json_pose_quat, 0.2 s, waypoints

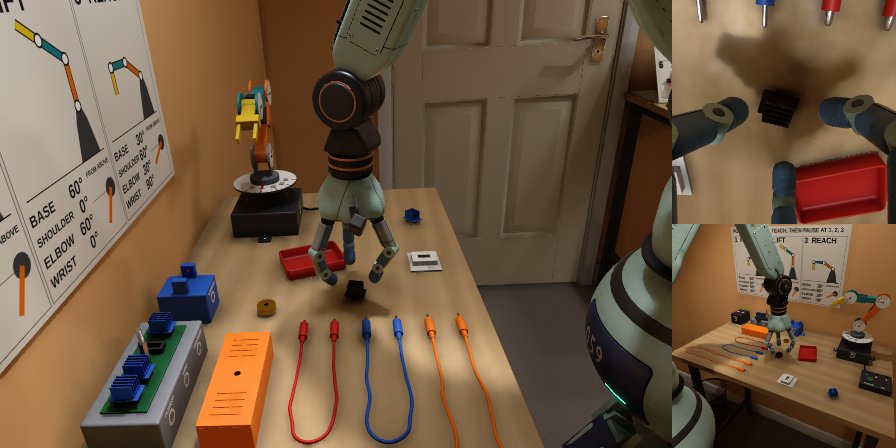R 372 -141 49, 3 -1 -100, 89 -45 3, 54, tips 0 -35 147, 30 17 146, -30 18 147. Base. Camera 371 509 433, 3 -90 -43, -100 0 -6
{"arm": {"position": [0.372, -0.141, 0.049], "rotation": [0.014, 0.850, 0.526, 0.010], "gripper": 0.054, "thumb": [0.000, -0.035, 0.147], "index": [0.030, 0.017, 0.146], "middle": [-0.030, 0.018, 0.147]}, "base": [0.000, 0.000, 0.000]}

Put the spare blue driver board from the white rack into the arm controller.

{"arm": {"position": [0.369, -0.148, 0.055], "rotation": [0.014, 0.855, 0.519, 0.010], "gripper": 0.052, "thumb": [0.000, -0.033, 0.146], "index": [0.027, 0.016, 0.146], "middle": [-0.028, 0.016, 0.146]}}
